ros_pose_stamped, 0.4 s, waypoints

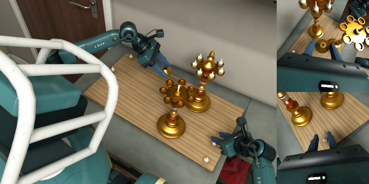R 503 -281 78, 35 62 -71, 87 -49 0, 30. L 578 4 230, 19 -68 -71, -96 -27 0, 47. Base. Camera -52 -268 927, 53 33 -78, 53 -85 0
right_pose: {position: {x: 0.5032, y: -0.2814, z: 0.0784}, orientation: {x: -0.798, y: -0.464, z: -0.331, w: 0.194}}
right_gripper: {position: 0.0303}
left_pose: {position: {x: 0.5784, y: 0.0040, z: 0.2296}, orientation: {x: 0.736, y: -0.558, z: 0.306, w: 0.230}}
left_gripper: {position: 0.0475}
base: {forward: 0.0000, left: 0.0000, turn_left: 0.000}

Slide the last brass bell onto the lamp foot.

right_pose: {position: {x: 0.5031, y: -0.2815, z: 0.0785}, orientation: {x: -0.798, y: -0.464, z: -0.331, w: 0.194}}
left_pose: {position: {x: 0.4964, y: -0.0388, z: 0.3134}, orientation: {x: 0.683, y: -0.620, z: 0.287, w: 0.257}}
left_gripper: {position: 0.0345}
base: {forward: -0.0001, left: 0.0000, turn_left: 0.000}
